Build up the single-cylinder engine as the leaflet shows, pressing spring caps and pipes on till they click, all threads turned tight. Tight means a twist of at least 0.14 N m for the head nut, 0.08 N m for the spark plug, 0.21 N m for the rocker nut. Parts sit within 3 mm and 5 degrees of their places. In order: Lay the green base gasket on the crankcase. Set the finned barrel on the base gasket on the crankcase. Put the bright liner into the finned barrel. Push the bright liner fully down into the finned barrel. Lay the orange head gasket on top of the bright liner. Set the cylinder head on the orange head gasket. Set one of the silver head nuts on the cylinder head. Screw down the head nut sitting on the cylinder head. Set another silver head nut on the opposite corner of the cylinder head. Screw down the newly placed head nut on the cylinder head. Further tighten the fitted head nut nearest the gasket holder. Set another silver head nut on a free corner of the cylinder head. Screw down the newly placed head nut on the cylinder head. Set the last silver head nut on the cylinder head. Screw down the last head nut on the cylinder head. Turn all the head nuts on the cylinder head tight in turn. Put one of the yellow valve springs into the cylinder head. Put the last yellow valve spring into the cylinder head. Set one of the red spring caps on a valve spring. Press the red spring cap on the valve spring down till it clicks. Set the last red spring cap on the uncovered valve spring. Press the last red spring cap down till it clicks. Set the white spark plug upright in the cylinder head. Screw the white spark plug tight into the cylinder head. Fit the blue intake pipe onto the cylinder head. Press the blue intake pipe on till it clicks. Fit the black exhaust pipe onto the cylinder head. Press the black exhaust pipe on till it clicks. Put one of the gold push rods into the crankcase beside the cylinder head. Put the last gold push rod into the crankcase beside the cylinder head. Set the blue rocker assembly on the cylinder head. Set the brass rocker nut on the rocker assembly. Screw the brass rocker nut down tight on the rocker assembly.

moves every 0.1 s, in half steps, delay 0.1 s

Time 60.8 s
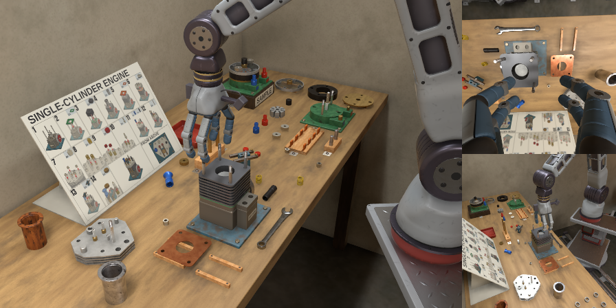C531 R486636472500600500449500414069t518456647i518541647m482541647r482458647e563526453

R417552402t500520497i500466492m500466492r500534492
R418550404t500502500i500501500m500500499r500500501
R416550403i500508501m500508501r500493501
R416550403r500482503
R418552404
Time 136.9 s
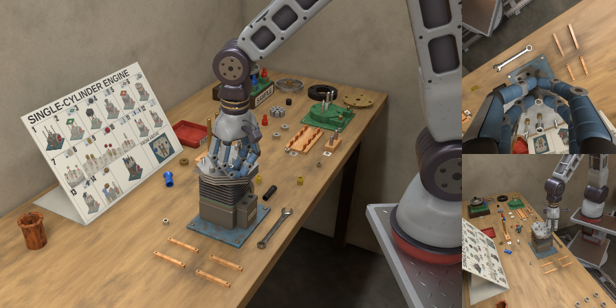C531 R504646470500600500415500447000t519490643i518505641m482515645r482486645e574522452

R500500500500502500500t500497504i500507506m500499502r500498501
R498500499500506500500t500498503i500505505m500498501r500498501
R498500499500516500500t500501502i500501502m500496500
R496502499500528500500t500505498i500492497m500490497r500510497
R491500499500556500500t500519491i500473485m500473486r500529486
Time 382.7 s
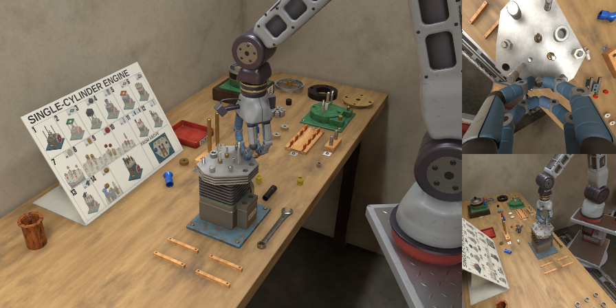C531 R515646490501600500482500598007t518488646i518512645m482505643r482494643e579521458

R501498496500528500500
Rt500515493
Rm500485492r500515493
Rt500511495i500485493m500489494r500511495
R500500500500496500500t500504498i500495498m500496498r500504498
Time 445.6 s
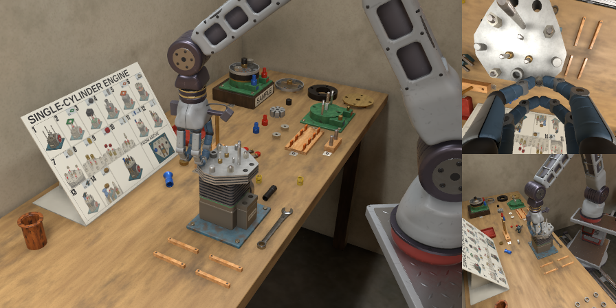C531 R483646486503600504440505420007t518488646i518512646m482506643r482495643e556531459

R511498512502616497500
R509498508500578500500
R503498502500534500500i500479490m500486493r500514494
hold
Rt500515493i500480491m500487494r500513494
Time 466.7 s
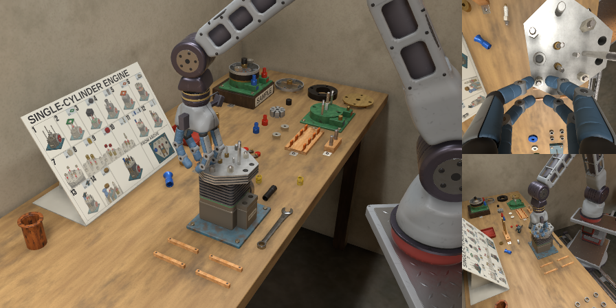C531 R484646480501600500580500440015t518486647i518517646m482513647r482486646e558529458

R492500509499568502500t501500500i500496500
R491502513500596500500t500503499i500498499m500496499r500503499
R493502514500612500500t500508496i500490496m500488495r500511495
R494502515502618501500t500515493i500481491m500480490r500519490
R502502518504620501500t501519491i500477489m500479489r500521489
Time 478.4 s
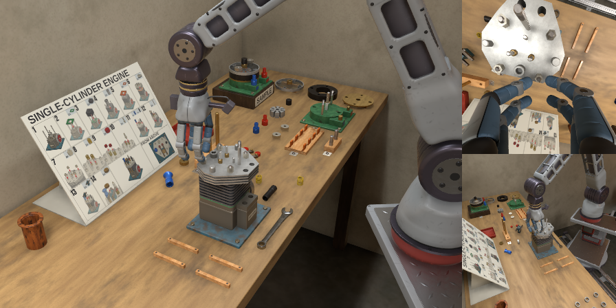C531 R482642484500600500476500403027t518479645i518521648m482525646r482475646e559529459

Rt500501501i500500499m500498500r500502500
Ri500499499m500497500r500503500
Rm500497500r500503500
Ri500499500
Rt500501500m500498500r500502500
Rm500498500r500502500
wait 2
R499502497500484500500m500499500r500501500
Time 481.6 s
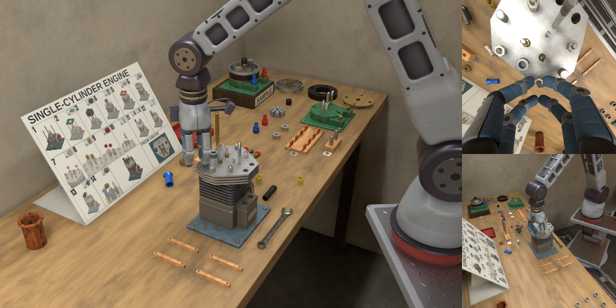C531 R482646482500600500522500402011t518487646i518513647m482506647r482493647e557530459

Rt500537474i500451459m500452454r500547456
Rt500541467i500447448m500449443r500551445
Rr500550447
Rt501540469i500448449m500450445
Rt501539469
hold
R500498500
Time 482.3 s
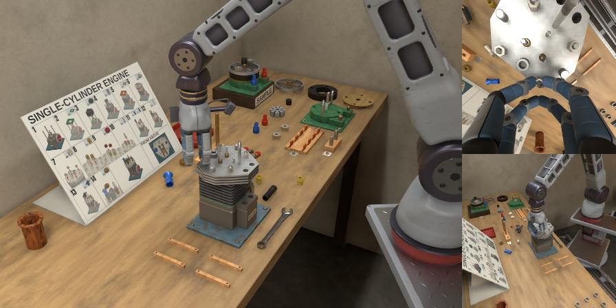C531 R482646482500600500522500402005t519490645i518511645m482503645r482495645e557530459

R499498502500510500500
R499498504500534500500
R500498507501556498500
R500498510503566499500
R500498510506566499500
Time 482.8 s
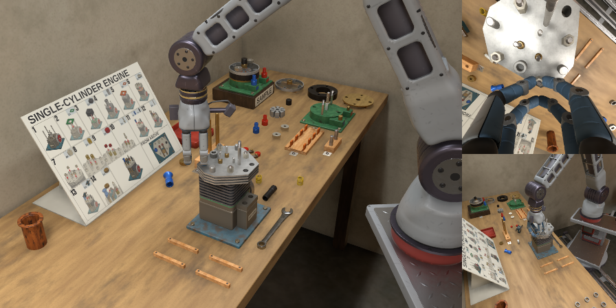C531 R482646483501600500495500400005t519490645i518511645m482503645r482495645e557531459

R502498508511566498500
R503498507513562495500
R503498507508552496500
R501498506504544498500
R502498504501536498500
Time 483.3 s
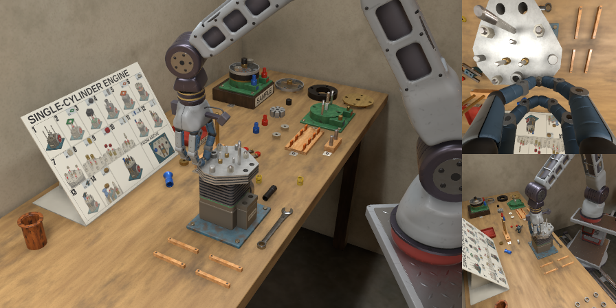C531 R483646486505600507442508419005t518489645i518511645m482503645r482495645e555531459

R502498504501526498500
R501498503500514500500
hold
hold
hold
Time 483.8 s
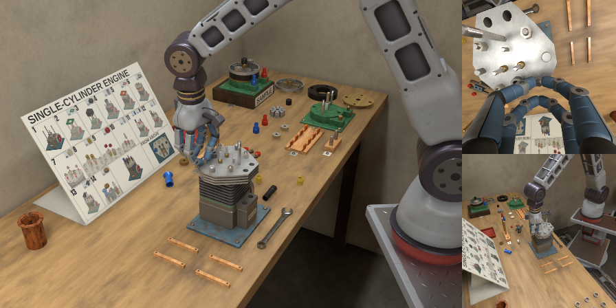C531 R483646486506600506433508426005t518489645i518511645m482503645r482495645e555531459

R500498500501500498500t500526484i500462475m500463472r500537473
R500496500501498498500t500505498i500492498m500492497r500508497
R500496500500494500500t500499500i500500501m500500501r500500501
R500498500499488502500m500500499r500500499
R497498498496472502500t500500499i500500499m500500499r500500499
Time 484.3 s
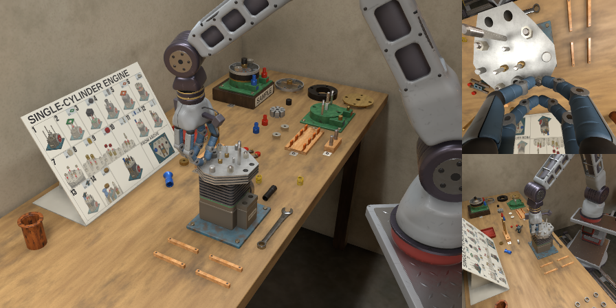C531 R483646486505600506435508424010t518487646i518513646m482505647r482493646e555531459

R496498495493450503500r500500499
R497500491491420503500t500497499i500502498m500502499r500498499
R497500486491396503500t500491500i500507499m500509500r500490500
R500502483492382502500t500489501i500508500m500513501r500489501
R503502482497384501500t500493501i500508501m500512501
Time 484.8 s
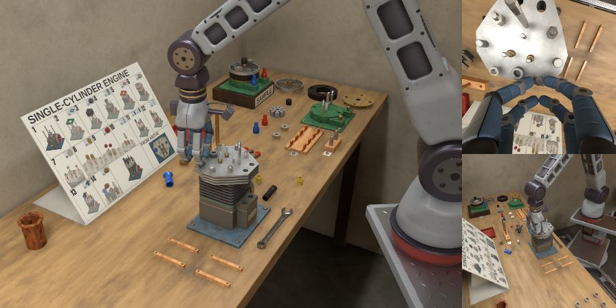C531 R482645483500600501494501400020t519482645i518517645m482510645r482488645e557530459

R502502487500422500500t500499501i500503501r500494501
R502500494500466500500t500502501i500499501
Rt500503501
Ri500499501m500501500
Rt500501500m500499500r500501500
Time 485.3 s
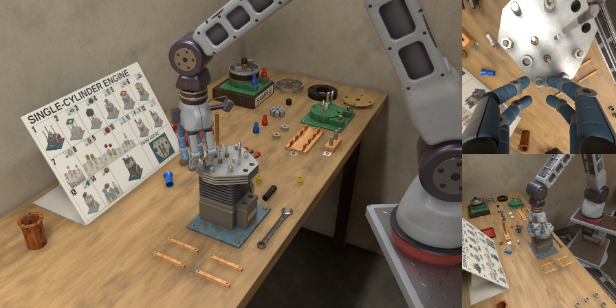C531 R483646481500600500540500408024t519480647i518520646m482520646r482480646e557530458

Rt500503500i500497500m500496500r500505500
Rt500505500i500495500
Rm500496500
Rt500505500i500495500m500496500r500505500
Rt500505500i500495500m500496500r500505500
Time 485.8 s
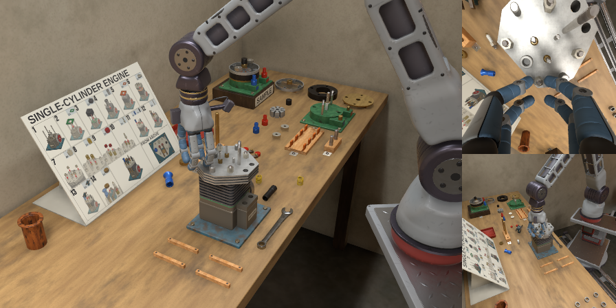C531 R483646481500600500540500408013t519486647i518515646m482515646r482486646e557530458

Rt500505500m500496500
Rt500503500i500498500m500495500r500505500
Rt500500499i500501500r500505500
Rt500499499m500495500r500505500
Rm500495500r500505500
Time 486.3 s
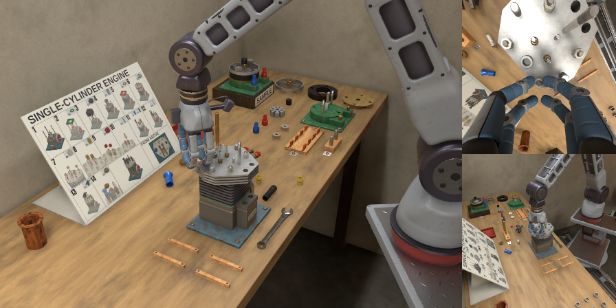C531 R483646481500600500540500408012t519486647i518514647m482509646r482492647e557530458

Rm500495500r500504500
Rt500506498i500490496m500491496r500509496
Rt500525487i500465480m500468478r500533477
Rt500538473i500449457m500452454r500548453
Rt500542467i500447448m500450445r500551444
Rt500541467m500450446r500550445
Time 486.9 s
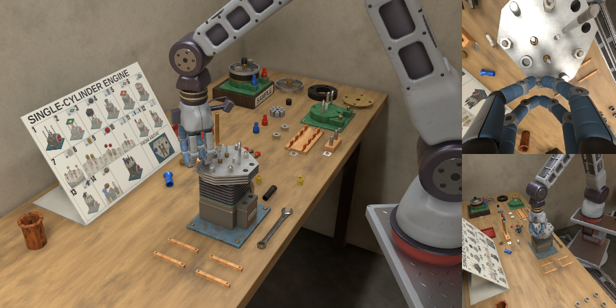C531 R483646481500600500540500408005t519490645i518511645m482504644r482496645e557530458

Rt500540468m500451448r500550446
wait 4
R501496498
hold
hold
R498496503501530498500
R497496508501560498500
R499496509500574500500
R500496510502576501500
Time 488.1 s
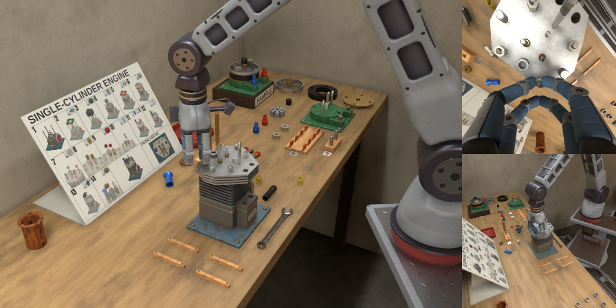C531 R482646483501600500508500400005t518490645i518511645m482504644r482496645e557530459

R500496510506576499500
R502496508509574497500
R501496506512562496500
R499496504511550495500
R501496503507540497500
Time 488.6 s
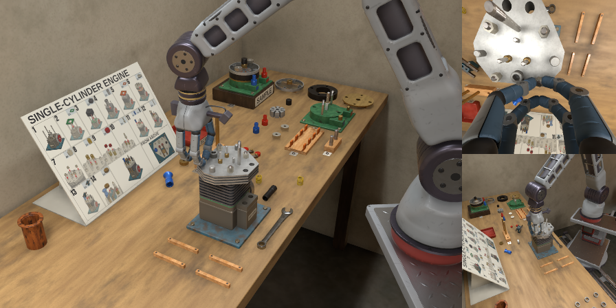C531 R483646485505600507450509414006t517489645i518511645m482504644r482496645e556531458

R501496503503532499500
R501496503500520500500i500448450
hold
hold
R499496502500516500500
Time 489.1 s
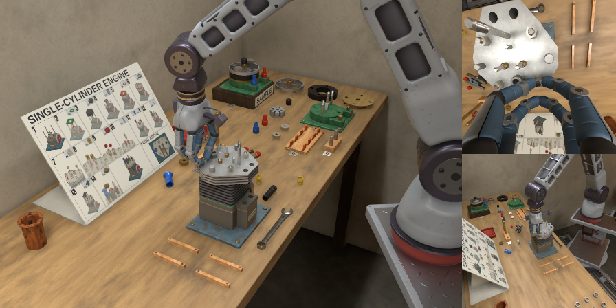C531 R483646485506600507441509420006t516489645i518511645m482504644r482496645e555531459

R502496504500532500500
R502496504501536498500
R501496503501530498500
hold
R499496502500508500500t503540468i499448451
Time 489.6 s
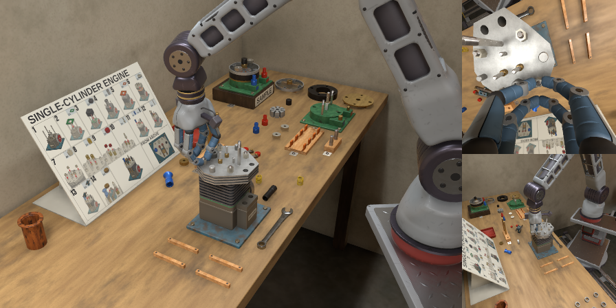C531 R484646486507600506425509434006t516489645i518511645m482504644r482496645e555532459

Ri499448451
Ri499448451
Ri498448450
Ri498448450
Rt502533478i498456466m500458464r500543463
Rt501512495i499482492m500483491r500518491
Rt500499500i500499500m500499500r500501500
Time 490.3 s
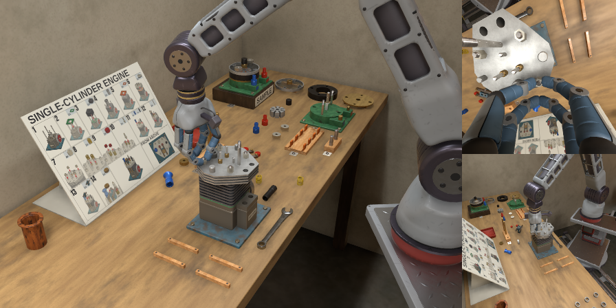C531 R484646486507600506424509435007t516488646i518511645m482505645r482495645e555531459

Ri500501500m500501500r500499500
Rt500500499
Rt500501499i500500499r500500499
Rt500499499i500501499m500501499r500499499
Rt501493500i500506500m500508500r500492500
Rt502490501i500508501m500512501r500488501
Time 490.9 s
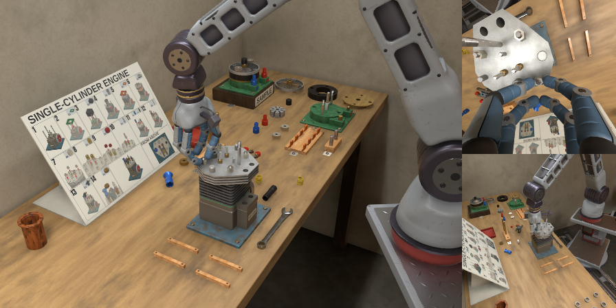C531 R484645486507600506424509436015t517484645i518515645m482509645r482492645e555532459

Rt502492501
Rt501498501i500503501m500507501r500492501
Rt501498501
Ri500499500m500502500
hold
Rt500498501
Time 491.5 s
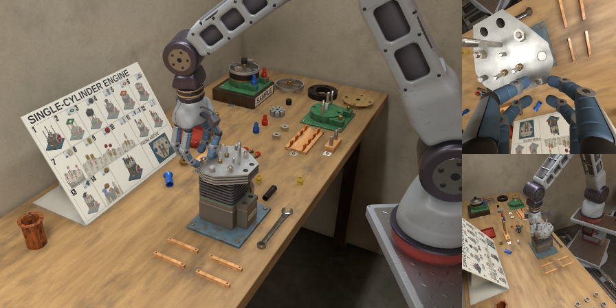C531 R484645486507600506424509436026t519479647i518521646m482520646r482480647e555532459

Rt500498501
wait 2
R500482500t499500500r500501500
R502462501500502500500t499507498i500490497m500490497r500511496
R511448502499516502500t500517494i500477491m500478491r500523490
R524450504499536502500t500525489i500467483m500467483r500533482
R540454508498560503500t500496502i500507503m500507503r500492503
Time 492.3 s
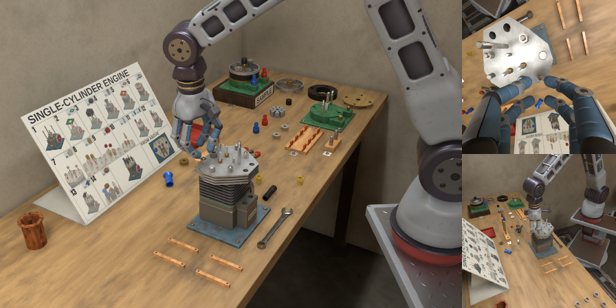C531 R486636487507600504417508445000t518492642i518504640m482506641r482495641e560528458

R553462512499580504500
R561464513499590504500t500489504m500514505r500485506
R562466512499592504500m500508502
R561466513499592504500m500502501r500497501
R560470512499590504500
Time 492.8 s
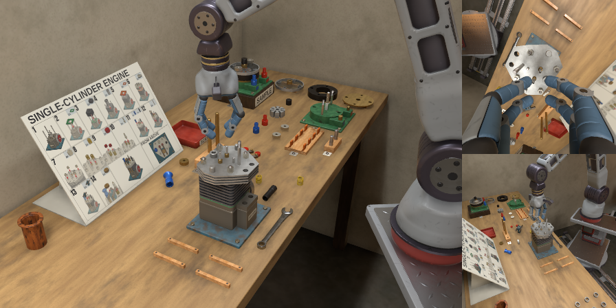C531 R499628489504600500401504512021t518481646i518519647m482519646r482481647e576522457

R560486512502590504500
R558510511502586504500
R546550507502570501500
R533578506502550501500
R515578503502526501500
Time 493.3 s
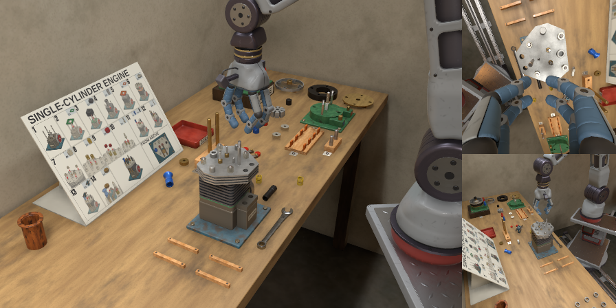C531 R513632492501600499433501574022t518481646i518519647m482519647r482480647e584520456

R506556502
R500532500
R500510500500500500500
hold
hold
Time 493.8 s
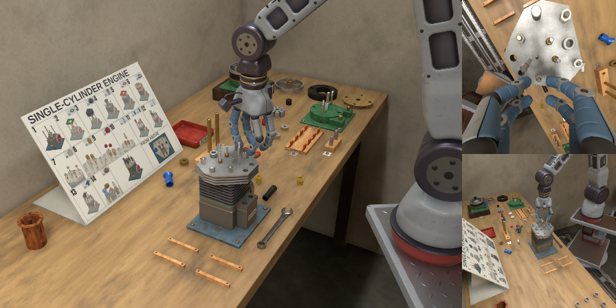C531 R514642492500600500439500579022t518481646i518519647m482519647r482480647e580521458

hold
hold
hold
R500502500
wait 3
R499514502500498500500
R499526502500496500500
R499524502
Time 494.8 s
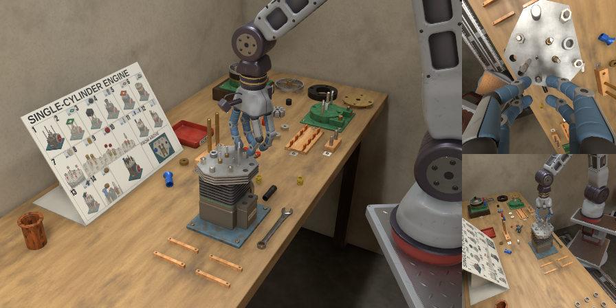C531 R514645492500600500438500578022t518481646i518519647m482519647r482480647e578521459

hold
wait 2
Rt500503500i500496500m500496500r500504500
Rt500505500i500495500m500494500r500506500
Ri500495500
Rt500505500i500495500m500494500r500506500
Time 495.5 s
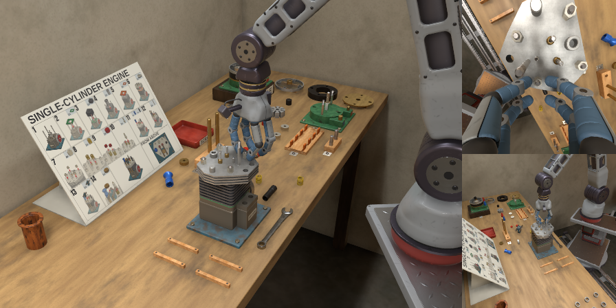C531 R514646492500600500437500578015t518484646i518516647m482515647r482484647e578521459

Rt500505500i500495500m500494500r500506500
Rt500499500i500495500m500494500r500506500
Rt500499500i500499500m500494500r500506500
Rm500494499r500506499
Rt500511496i500486494m500487494r500513494
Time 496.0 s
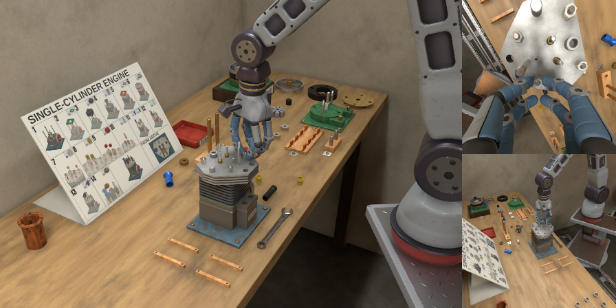C531 R514646492500600500437500578011t518485647i518512647m482507647r482492647e578521459

Rt500529485i500462476m500465475r500535476
Rt500541470i500448452m500452451r500548452
Rt500543465i500446444m500450444r500550445
Rt500543466m500451446r500550446
Rt500542467i500446445m500451447r500549448
Rt500541468
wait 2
R501498498500522500500
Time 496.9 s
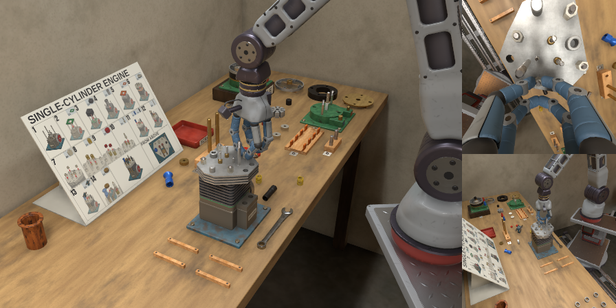C531 R514646492500600500437500578005t518489645i518510646m482504644r482495645e578522459

R503498495500544500500
R503498492500556500500
R503498492500556500500
R502498494500550500500
R502498494500542500500
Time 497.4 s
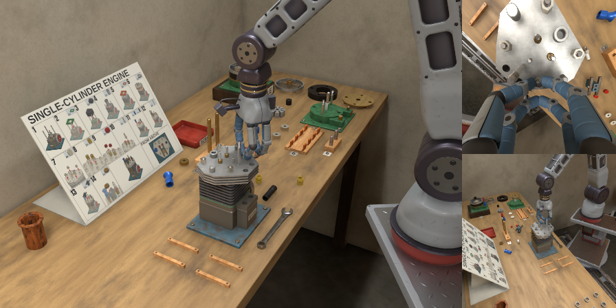C531 R515646490501600500475500597005t516489645i518510646m482504644r482495645e578521458

R502498494500536500500
R502498497500530500500
R515502496497520498500t499531476i500451449
hold
Rt498530476
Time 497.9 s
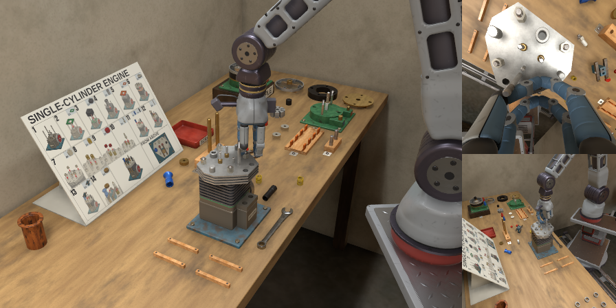C531 R514645490498600501495499600000t520499640i518506645m482504644r482495645e579521457

hold
hold
R513502499497500493500t499527480i500453456m500454455r500546455
R513500499t499511493i500471480m500472480r500528480
R513500499497500493500t499491503i500500498m500502498r500498498
Rt499483506i500513502m500515502r500486502
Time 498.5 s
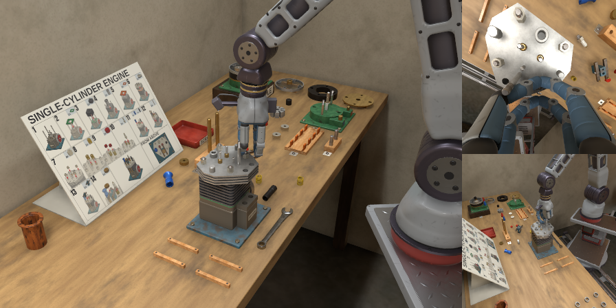C531 R514645490498600500495500600000t521497641i518507645m482505645r482495644e579521458

R511502495499500494500t499481506
Rt498479507
Rt497479506
Rt497491502
Rt499502499
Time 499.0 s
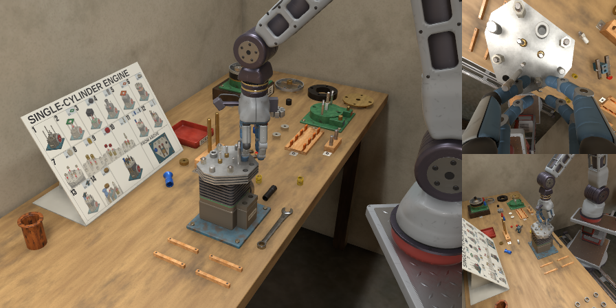C531 R515645489500600500495500600029t518474648i518519647m482519647r482482647e579521458

Rt500506499r500499500
Rt501506499
hold
R500500500500498500500
R501500503500482500500
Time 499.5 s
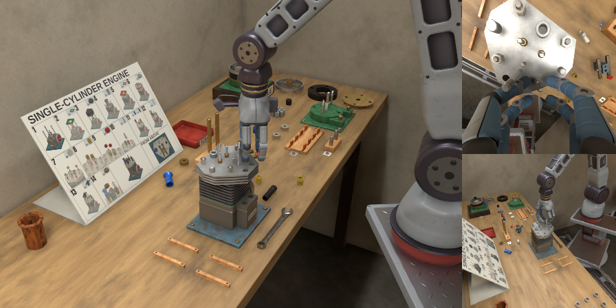C531 R515645489501600500494500600022t519480647i518519647m482519647r482481647e579521458

R500500507500458500500
R498502513500424500500
R495502514500402500500
R495502511500430500500
R497500505500472500500
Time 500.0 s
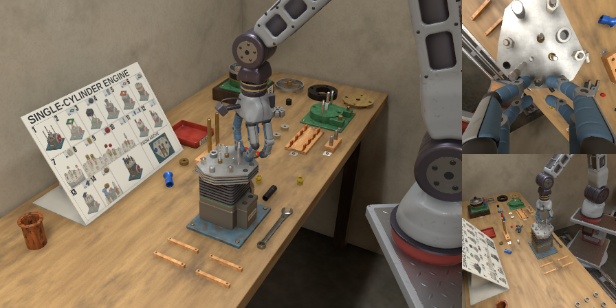C531 R515646492501600500442500582022t519481647i518519647m482519647r482481647e578521459

hold
hold
R501502498500500500500t500502500i500498500m500498500r500502500
Rt500506500i500495500m500495500r500505500
hold
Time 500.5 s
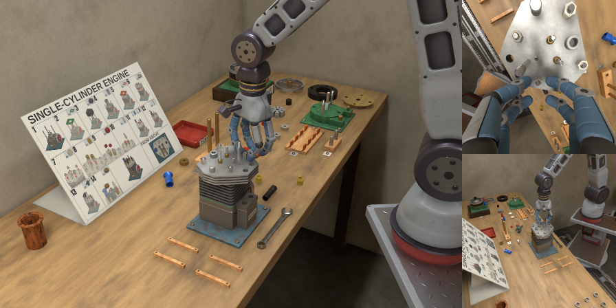C531 R514646492501600500438501579019t519482647i518517647m482517647r482482647e578521459

Rt500506500i500495500m500495500r500505500
Rt500500499i500495500m500495500r500505500
Ri500495500m500495500r500505500
Ri500499500m500495500r500505500
Ri500501500m500495500r500505500
